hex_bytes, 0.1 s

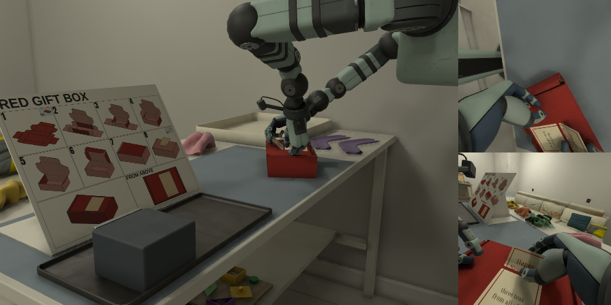R 153 261 1261, -24 76 -60, -97 -14 20, 30, tips 12 18 104, 20 61 105, 5 61 106, -8 34 56. L 172 262 1159, -10 61 78, -35 -76 55, 2, tips 12 -29 104, 13 -49 105, 5 -37 63, -8 -34 56. Base. Camera 1123, 0 23 97, 100 -1 0

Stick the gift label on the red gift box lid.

8008008008008008009FE800800800800800800800800800800800800800800800800800800D9F8008008008017F2802800800800800800800800800800
